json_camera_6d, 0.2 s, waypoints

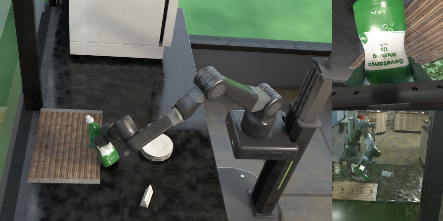R -277 124 1828, -54 27 79, -66 45 -60, 78. Camera 1467, 13 -72 -69
{"arm": {"position": [-0.277, 0.124, 1.828], "rotation": [0.517, 0.853, 0.063, -0.661, 0.446, -0.603], "gripper": 0.078}}

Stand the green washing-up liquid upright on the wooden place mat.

{"arm": {"position": [-0.270, 0.123, 1.820], "rotation": [0.465, 0.874, 0.137, -0.661, 0.446, -0.604], "gripper": 0.068}}
